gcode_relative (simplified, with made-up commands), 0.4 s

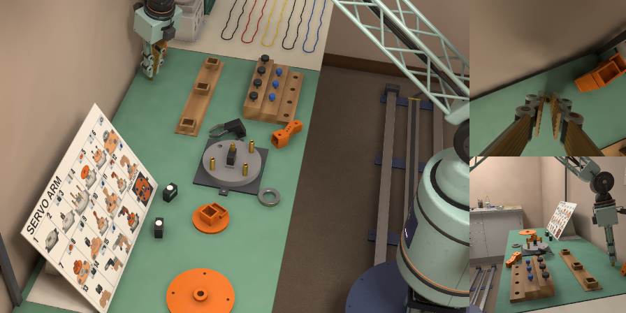R 979 -347 51, 18 -11 -98, -50 -87 0, 13. Base. Camera 419 1253 1339, 12 -70 -71, -98 -21 4

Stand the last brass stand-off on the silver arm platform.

G91 G1 X-7.7 Y6.1 Z31.8 A0.0 B-0.1 C-0.2 S0.0
